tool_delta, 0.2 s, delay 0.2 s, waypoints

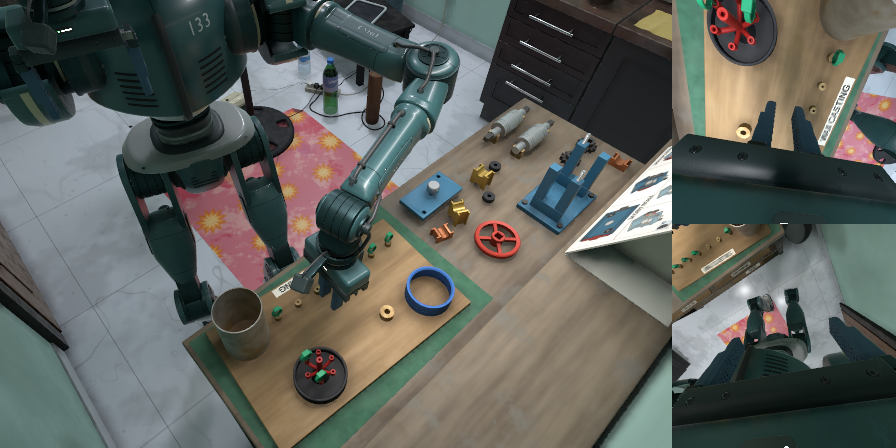R -316 388 510, 0 100 0, -90 0 -43, 110. L -4 707 379, -8 99 -7, -62 0 78, 22. Base. Camera 808, 0 80 60, 100 -1 0

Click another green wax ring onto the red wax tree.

R500501500 L439556518499500501500 B500500500
